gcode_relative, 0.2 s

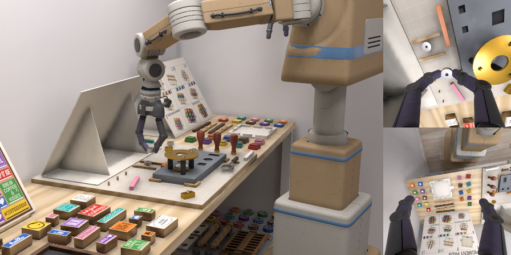R 287 -194 401, 0 0 -100, 0 100 0, 126, tips 0 -74 146, 0 74 147. L 390 433 95, 1 0 -100, -100 3 -1, 17, tips 0 17 146, 0 -17 146. Base. Camera -598 1701 540, 54 -81 -23, -83 -56 1

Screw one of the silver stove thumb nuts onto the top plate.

T2 G91 G1 X-33.4 Y-14.0 Z27.4 A-0.2 B0.1 C5.0 S2.3
